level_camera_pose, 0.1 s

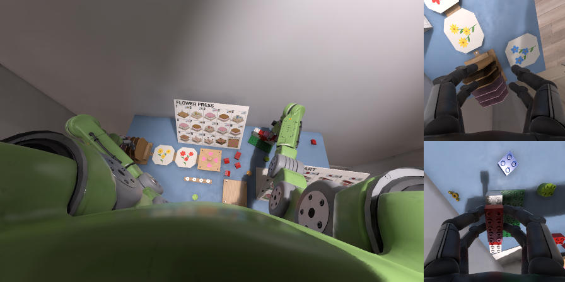R 388 802 401, 0 100 0, -54 0 -84, 25, tips 18 -21 146, 18 20 146, -18 21 146, -18 -20 146. L -443 675 246, 0 100 -1, -54 0 -84, 58, tips 19 37 146, 18 -37 147, -18 -37 147, -18 37 146. Base. Camera 1666, 0 91 42, 100 0 0
R597701350500600500446500416025t500500500i500500500m500500500r500500500 L389669312500600499446500416058t500500500i500500500m500500500r500500500 B500500500

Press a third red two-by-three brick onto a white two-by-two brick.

R597701350500600500446500416011t500523490i500466483m500466483r500534483 L389669312500600499446500416057
